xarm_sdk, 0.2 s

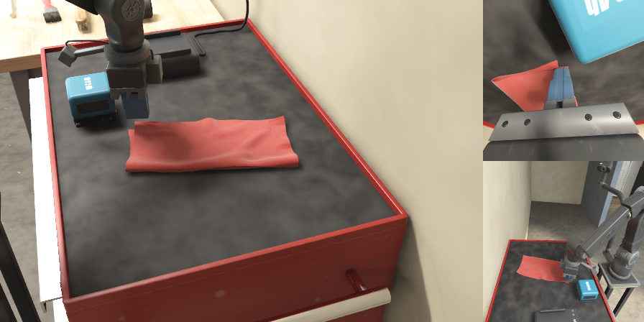R 336 101 995, 0 0 -100, 29 96 0, 0. Camera 266 -672 1493, 24 74 -63, 95 -31 -1
arm.set_servo_cartesian([335.8, 101.0, 995.2, -179.9, 0.2, 163.1])
arm.set_gripper_position(0)

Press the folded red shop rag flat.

arm.set_servo_cartesian([339.3, 92.7, 1011.2, -179.9, 0.2, 163.1])
arm.set_gripper_position(3)
